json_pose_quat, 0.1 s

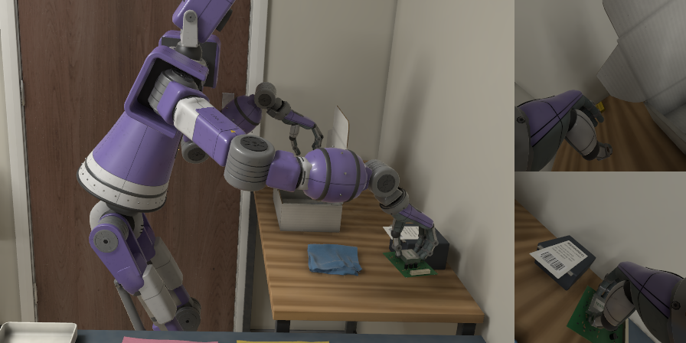R 619 -340 88, 2 1 -100, 97 26 2, 31, tips 16 22 124, 21 68 125, 4 68 125, -12 69 121. L 423 283 128, 20 2 -98, -97 -11 -21, 42, tips 15 -19 125, 21 -75 126, 4 -75 125, -13 -76 121. Base. Camera 222 -1705 748, 2 94 -33, 100 0 6
{"right": {"position": [0.619, -0.340, 0.088], "rotation": [0.008, 0.609, 0.793, 0.009], "gripper": 0.031, "thumb": [0.016, 0.022, 0.124], "index": [0.021, 0.068, 0.125], "middle": [0.004, 0.068, 0.125], "ring": [-0.012, 0.069, 0.121]}, "left": {"position": [0.423, 0.283, 0.128], "rotation": [0.075, -0.743, 0.661, -0.071], "gripper": 0.042, "thumb": [0.015, -0.019, 0.125], "index": [0.021, -0.075, 0.126], "middle": [0.004, -0.075, 0.125], "ring": [-0.013, -0.076, 0.121]}, "base": [0.000, 0.000, 0.000]}

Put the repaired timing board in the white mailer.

{"right": {"position": [0.589, -0.336, 0.097], "rotation": [0.003, 0.576, 0.817, 0.008], "gripper": 0.016, "thumb": [0.017, 0.045, 0.119], "index": [0.021, 0.054, 0.122], "middle": [0.005, 0.062, 0.123], "ring": [-0.012, 0.066, 0.121]}}
